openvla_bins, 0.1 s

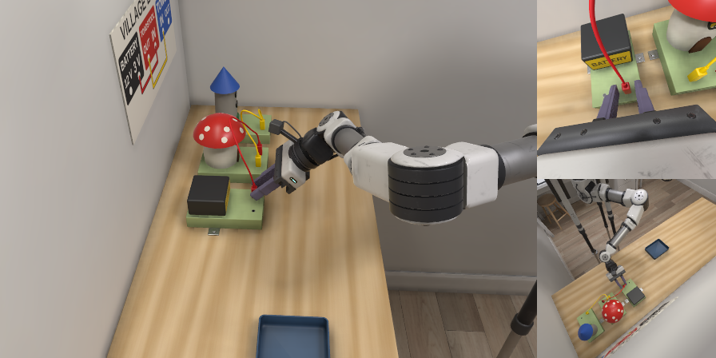R -23 21 1101, -71 51 48, 5 -64 77, 28. Base. Camera 763, 0 -78 -63

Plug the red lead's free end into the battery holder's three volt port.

128 128 128 128 128 128 75 128 128 128
